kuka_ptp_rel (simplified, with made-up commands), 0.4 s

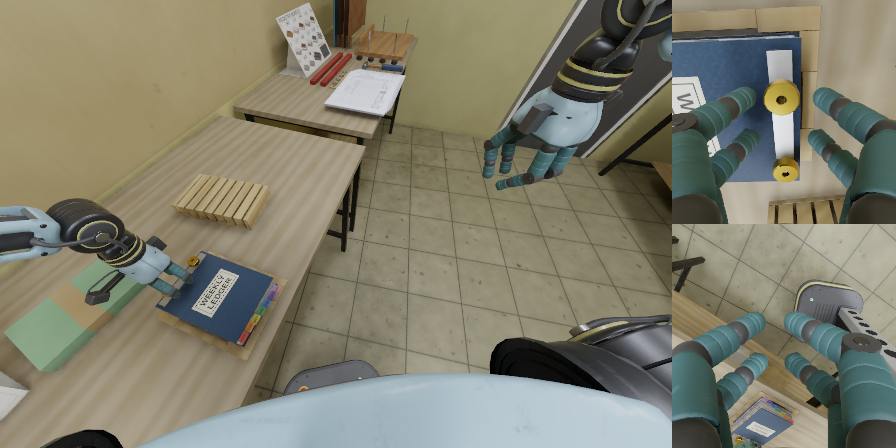R joints -15 102 42 117 -67 107 27, 358 -349 315, 0 0 -100, -99 -17 0, 12, tips 18 -21 131, 19 8 131, -19 8 131, -19 -21 131. L joints -34 127 8 121 -76 49 97, 386 321 78, 0 0 -100, 55 84 0, 40, tips 19 29 131, 19 -28 131, -19 -28 131, -19 28 131. Torso joints 730. Base. Camera 125 -13 571, 58 -10 -80, -18 -98 0

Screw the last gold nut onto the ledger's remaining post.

R: GRIP(12.6)
L: PTP_REL {A1 2.72, A2 4.03, A3 -5.63, A4 -0.30, A5 4.42, A6 -4.21, A7 38.06}
